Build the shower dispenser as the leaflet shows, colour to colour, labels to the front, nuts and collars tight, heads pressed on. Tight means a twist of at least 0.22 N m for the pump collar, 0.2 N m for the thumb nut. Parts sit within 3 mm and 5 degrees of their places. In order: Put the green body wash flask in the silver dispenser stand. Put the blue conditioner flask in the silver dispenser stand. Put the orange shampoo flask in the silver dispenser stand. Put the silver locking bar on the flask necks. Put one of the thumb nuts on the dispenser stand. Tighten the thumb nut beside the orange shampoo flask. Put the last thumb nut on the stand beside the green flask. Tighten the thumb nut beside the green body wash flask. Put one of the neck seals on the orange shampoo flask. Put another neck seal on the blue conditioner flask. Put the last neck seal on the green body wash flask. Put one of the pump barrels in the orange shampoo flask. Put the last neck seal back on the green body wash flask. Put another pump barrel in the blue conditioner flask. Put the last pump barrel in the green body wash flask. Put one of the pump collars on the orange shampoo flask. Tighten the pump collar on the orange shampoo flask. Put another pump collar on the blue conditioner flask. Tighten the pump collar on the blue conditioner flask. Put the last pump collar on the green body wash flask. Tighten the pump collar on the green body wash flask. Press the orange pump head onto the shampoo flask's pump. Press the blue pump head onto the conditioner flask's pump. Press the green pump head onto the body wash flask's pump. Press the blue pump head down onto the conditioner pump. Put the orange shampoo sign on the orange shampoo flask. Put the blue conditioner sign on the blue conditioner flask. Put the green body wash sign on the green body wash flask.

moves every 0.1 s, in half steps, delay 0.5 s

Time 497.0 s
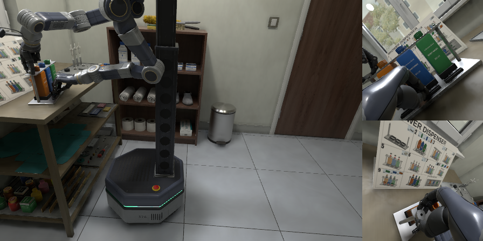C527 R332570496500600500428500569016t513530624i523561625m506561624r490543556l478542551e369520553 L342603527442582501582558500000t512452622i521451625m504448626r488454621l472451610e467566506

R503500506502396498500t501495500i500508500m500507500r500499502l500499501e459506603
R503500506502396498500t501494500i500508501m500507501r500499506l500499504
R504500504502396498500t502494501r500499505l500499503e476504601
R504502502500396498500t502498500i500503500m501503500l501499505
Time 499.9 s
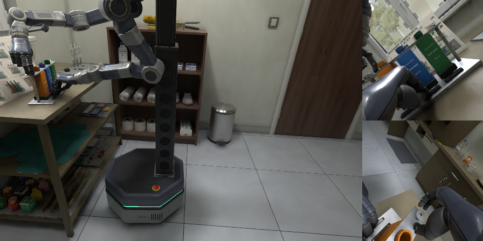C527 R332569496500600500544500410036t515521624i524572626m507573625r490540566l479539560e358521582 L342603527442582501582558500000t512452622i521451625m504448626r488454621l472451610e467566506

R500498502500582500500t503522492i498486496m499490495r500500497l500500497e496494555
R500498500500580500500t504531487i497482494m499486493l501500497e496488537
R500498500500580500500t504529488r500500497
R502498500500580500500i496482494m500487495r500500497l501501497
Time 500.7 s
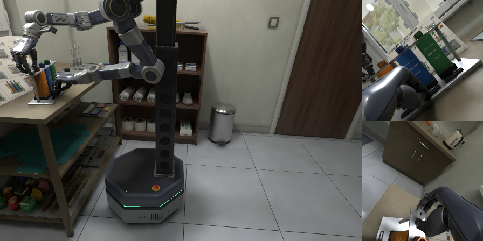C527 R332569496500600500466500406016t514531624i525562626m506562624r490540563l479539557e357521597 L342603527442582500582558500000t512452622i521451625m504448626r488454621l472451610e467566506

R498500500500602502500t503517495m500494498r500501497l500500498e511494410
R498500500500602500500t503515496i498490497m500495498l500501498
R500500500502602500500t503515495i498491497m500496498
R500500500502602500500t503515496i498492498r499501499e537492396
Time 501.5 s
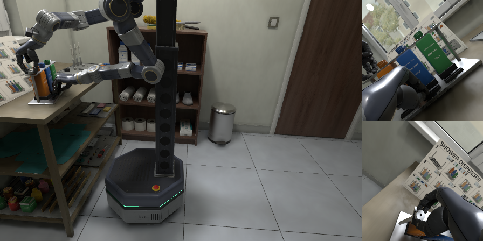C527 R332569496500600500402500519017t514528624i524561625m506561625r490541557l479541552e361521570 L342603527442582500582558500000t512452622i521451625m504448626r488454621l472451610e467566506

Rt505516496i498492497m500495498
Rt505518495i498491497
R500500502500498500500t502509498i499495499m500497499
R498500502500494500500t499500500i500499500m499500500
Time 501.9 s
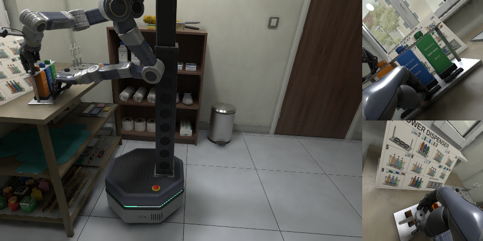C527 R332569496499600500426499567017t513529624i524560626m506561625r490543556l478542551e368519554 L342603527442582501582558500000t512452622i521451625m504448626r488454621l472451610e467566506

R498500500500472498500t499499500i500501500m500502500
R498500500500434498500t500498500i500503500m500503500e465506566
R500500502500408500500t500497500i500504500m501504500
R502500504500402500500t500493500i500511500m500508500r500499502l500499501e461504603
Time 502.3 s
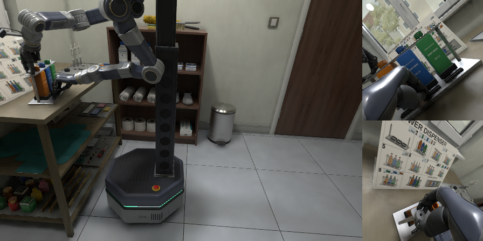C527 R332569496499600500426499567017t514529624i525561626m507561625r490543556l478542551e368519554 L342603527442582501582558500000t512452622i521451625m504448626r488454621l472451610e467566506

R502500502500400498500t501493499m500508500r500497503l500498505
R504500500500400498500t501496499r500498506l500499504
R504500500500400498500t501500500i499502500r500499504l501498504e486504592
R504500500500400498500m500501500l501499504
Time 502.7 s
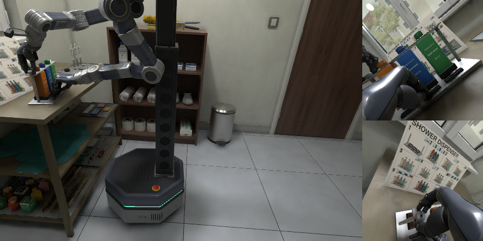C527 R331569496499600500405499530024t514525625i525563626m506564625r490543556l478542551e362520566 L342603527442582501582558500000t512452622i521451625m504448626r488454621l472451610e467566506

R502498500498406500500r500500502l501499504e495494565
R502498500498414500500e497488547
R500498500498418498500r500500502
R500498500498422498500r500500502l500500501
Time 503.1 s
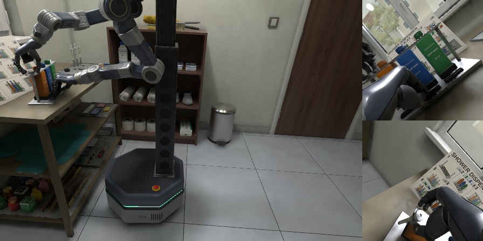C527 R331570496500600501410501457038t514519624i524573626m506572625r490540561l478540555e357521586 L342603527442582501582558500000t512452622i521451625m504448626r488454621l472451610e467566506

R500498500498424498500
R500498500498422498500r500500502
R500498498498418500500
R502498498500422500500e502490441
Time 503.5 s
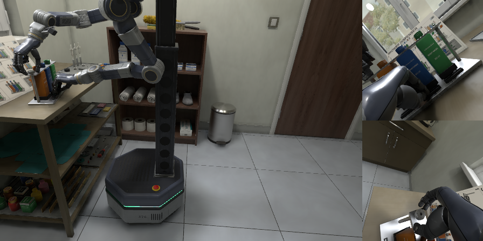C527 R332570496500600501457501410037t515520624i524572626m506573625r490540563l479539559e357520596 L342603527442582501582558500000t512452622i521451625m504448626r488454621l472451610e467565506

R504498498500452500500
hold
hold
hold
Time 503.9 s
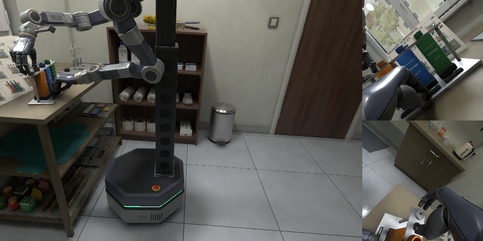C527 R331569496500600500515500401037t515521624i524572626m506573625r490540566l479539559e358523591 L342603527442582500582558500000t512452622i521451625m504448626r488454621l472451610e467565506

R500500502
hold
R498500504
hold
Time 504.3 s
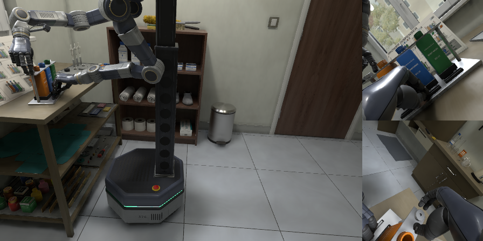C527 R332569496500600500535500406037t515521624i524572626m506573625r490540566l479539559e357521585 L342603527442582501582558500000t512452622i521451625m504448626r488454621l472451610e467566506

R500500502
hold
hold
R504500498500502500500t500505500i500494499m500496500
R506498497500504500500t500512500i500488499m500489500
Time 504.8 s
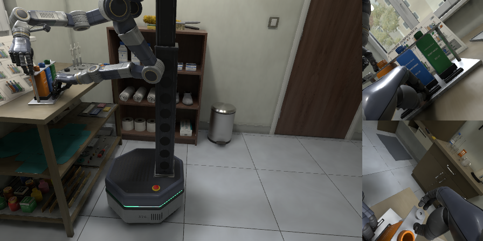C527 R331569497500600500535500406037t515521624i524572626m506573625r490540566l479539559e357521586 L342603527442582501582558500000t512452622i521451625m504448626r488454621l472451610e467566506

R504498500500510502500t500509500i500492500m500491500
R502498502500520502500t501508498i499496499m500497499r500500499l500500499
R502500502500544500500t502517494i499492497m499494497r500500497l500500498
R502500500500570500500t504527489i498486495m499489495l501500497e497496551
R502498500498578500500r500500497
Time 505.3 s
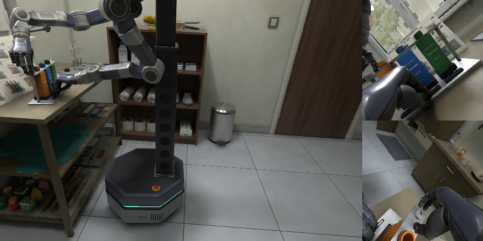C527 R332569496500600500533500406028t515525624i524567625m506568625r490540566l479539559e357521586 L342603527442582501582558500000t512452622i521451625m504448626r488454621l472451610e467566506

R502498500498578500500t504527489i497485495m500489495r499500497l501501497e499494526
R500498498500578500500t504527489m500489495
R500498498500578500500t504529488i497482494m500487495r500500497l500500498
R500498498500580500500r500501497l500500498
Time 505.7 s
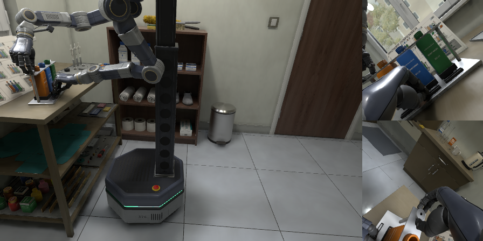C527 R332570496500600501501501400017t514531623i524564625m506563624r491540563l479539558e357522594 L342603527442582500582558500000t512452622i521451625m504448626r488454621l472451610e467566506

R498498498500584500500e498490458
R500500498500594500500i497484494m499488495r500501497l500501498
R500500498500604500500t505528489i497486495m499490495e509498415
R498498500502608500500t505526490i498487495m500491496r500501498
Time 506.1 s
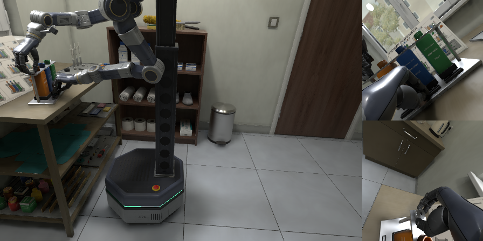C527 R332570496500600500446500416016t514531623i524563625m506563624r490540560l479540555e357520596 L342603527442582500582558500000t512452622i521451625m504448626r488454621l472451610e467566506

R498498500502608502500t505524491i498488496l500501499e525494395
R498500500502608502500m500492497r499501499
R498498500502600500500t505523492i498489496r499501499l500501499
R498498502502564500500i498490497m500493497 Lr500499500
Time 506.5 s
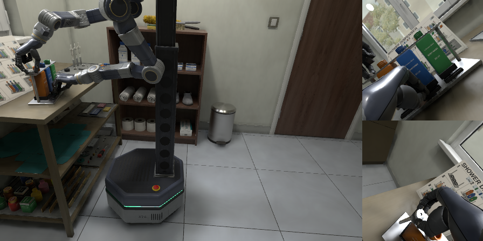C527 R332569496500600499404500471016t513531624i524562625m505562624r490541557l479540552e357519584 L342603527442582500582558500000t512452622i521451625m504448626r488454621l472451610e467566506

hold
hold
Rt506522493
Rt505517495i499492498m500494498
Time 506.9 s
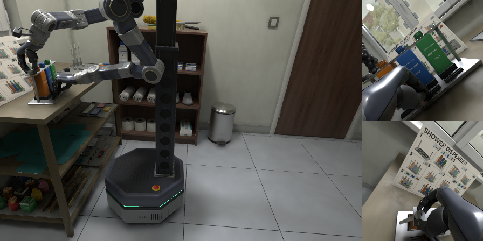C527 R332569496500600499412500547017t513530624i524562625m506562624r490542556l478541551e364519562 L342603527442582501582558500000t512452622i521451625m504448627r488454621l472451610e467566506

R498500502502498500500t502506498i500498499m500498499
R500500502500488498500t500499500i500501500m500501500
R498500502500456498500t500498500i500503500m500502500e477498545
R500500502502424500500t500498500i500504500m500504500
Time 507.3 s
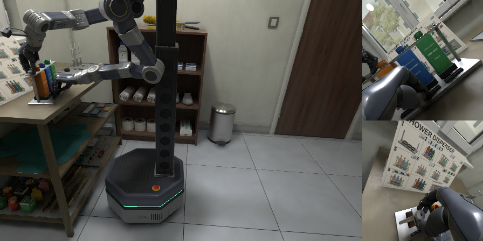C527 R332569496499600500417500555017t512530624i524562625m506562624r490543556l478542551e366519559 L342603527442582501582558500000t512452622i521451625m504448627r488453621l472451610e467566506

R502500504502412500500t500497500i500505500m500505500e467500588
R502500504500416498500t501493499i500508500m500507500r500499504l501499504
R502498504500446498500t502493500m500506501r500499503l500499503
Rt502496500i500505500r500498507l501498506
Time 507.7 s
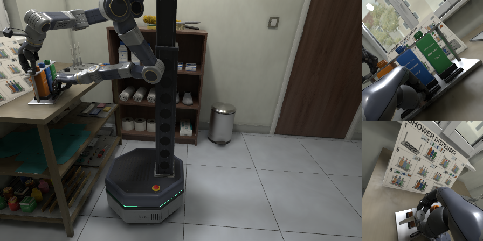C527 R331569496499600500409500542021t512527624i524563625m506564624r490543556l478542551e363518563 L342603527442582501582558500000t512452622i521451625m504448627r488453621l472451610e467566506

Rt501500501r500499504l500500503
Rm500501500l500500503
Rr500500502l500500502
hold
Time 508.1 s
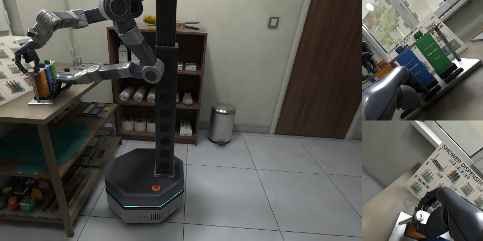C527 R331569496499600500401499487035t513521624i524571625m506571625r490542558l478541554e358519579 L342603527442582500582558500000t512452622i521451625m504448627r488453621l472451610e467565506

Rr500500502
R504498500r500500502l501500501
hold
hold
Rl500499501
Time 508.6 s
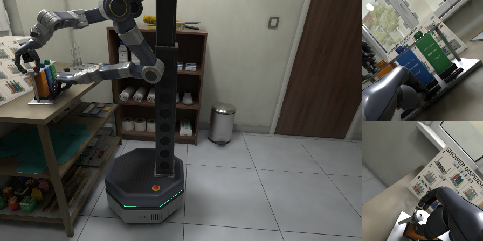C527 R331569496500600500401500486037t514521625i524573625m506573625r490540564l478540558e358519579 L342603527442582501582558500000t512452622i521451625m504448627r488453621l472451610e467565506

hold
R500500500t501510500i500493500m500492500
R500500498t501513500i500489500m500488500
R502500498500504500500i500489500m500488500
R502500500500508500500t500500499i500495500m500495500
R500500500500514500500t500503499i499500500m500499499
R502500500500522500500t502516496i499496499m499494497r500500499l501501499
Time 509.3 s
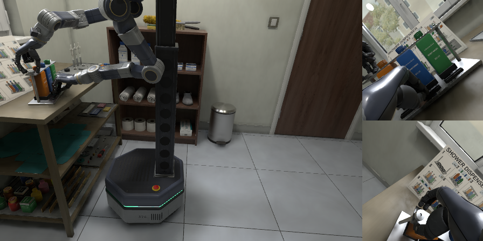C527 R332569496500600500401500486037t514521625i524573625m506573625r490540566l478539560e358519579 L342603527442582501582558500000t512452622i521451625m504448627r488453621l472451610e467565506

R502500500500528500500t503528491i498490497m499489495r500500497l501500497e505494473
R500498500500530500500t505536485i498484494m499483492
R498498500500530502500t505533486i498486494r500500497l501500497
R498498502500530502500t506531487i498486495m499484493r500500497l501501497
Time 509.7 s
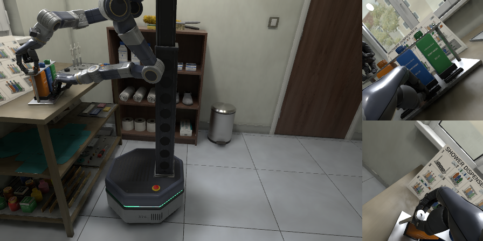C527 R332569496500600500400500490020t515527625i524562625m507563626r490540566l478539560e359519577 L342603527442582501582558500000t512452622i521451625m504448627r488453621l472451610e467565506

R498498502500530500500t506529489i497489496m499485494
R498498502500530500500t506528489m499486494r500500497l500500498
R498498504500530500500t506526491i498490497m500487495r500501497l500500498
R498498504500530500500t506524492i499491497m500489495l500500498
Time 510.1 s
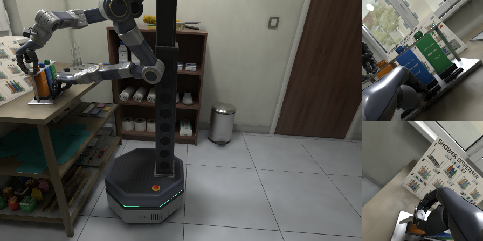C527 R332569496500600500400500508016t513531624i524561625m506563625r490540563l479539558e360519573 L342603527442582501582558500000t512452622i521451625m504448627r488453621l472451610e467566506

R498498504500532502500t505523492r500501498l500501498
R498498504500532502500t505521493i498492497m499490496r500501498e513490470
R498500504500524500500t505520493i498493497l500501499
Rt505520494i498493498m500491496r500501499l500501499
